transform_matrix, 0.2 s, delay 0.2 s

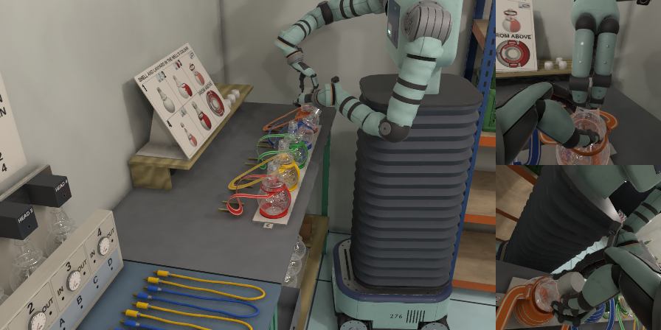R 344 -128 971, 0 0 -100, -75 66 0, 33, tips 13 15 105, 20 61 105, 6 61 105. L 347 -123 919, -6 -77 -64, -98 15 -8, 40, tips 14 -10 105, 19 -59 105, 5 -67 105. Base. Camera 397 1649 1596, 9 -88 -47, -100 -8 -5
right matrix: -0.658 -0.753 -0.002 0.344 -0.753 0.658 0.004 -0.128 -0.002 0.004 -1.000 0.971; gripper: 0.033; thumb: 0.013 0.015 0.105; index: 0.020 0.061 0.105; middle: 0.006 0.061 0.105
left matrix: -0.161 -0.985 -0.062 0.347 -0.625 0.150 -0.766 -0.123 0.764 -0.085 -0.640 0.919; gripper: 0.040; thumb: 0.014 -0.010 0.105; index: 0.019 -0.059 0.105; middle: 0.005 -0.067 0.105
base: 0.000 0.000 0.000

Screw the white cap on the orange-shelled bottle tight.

right matrix: -0.982 -0.188 -0.001 0.345 -0.188 0.982 -0.004 -0.128 0.001 -0.003 -1.000 0.970; gripper: 0.014; thumb: 0.016 0.046 0.094; index: 0.018 0.046 0.101; middle: 0.005 0.047 0.100
left matrix: -0.161 -0.985 -0.062 0.347 -0.626 0.151 -0.765 -0.123 0.763 -0.084 -0.641 0.917; gripper: 0.025; thumb: 0.017 -0.052 0.090; index: 0.017 -0.039 0.098; middle: 0.004 -0.049 0.099
